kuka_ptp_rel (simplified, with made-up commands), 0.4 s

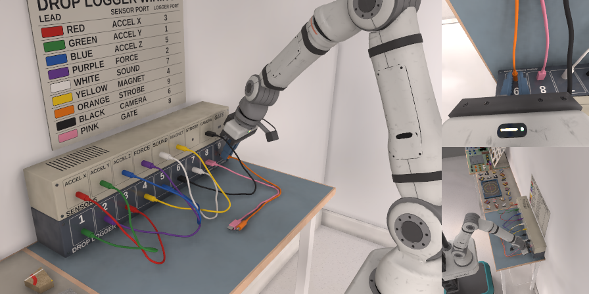R joints 17 17 116 21 21 -35, 597 -130 868, 47 0 -88, 0 100 0, 10. Torso joints 350. Camera -14 752 1340, 54 -75 -39, -81 -58 0

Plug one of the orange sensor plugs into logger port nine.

PTP_REL {A1 -0.31, A2 1.21, A3 -1.82, A4 -0.95, A5 0.52, A6 1.23}
GRIP(0.5)
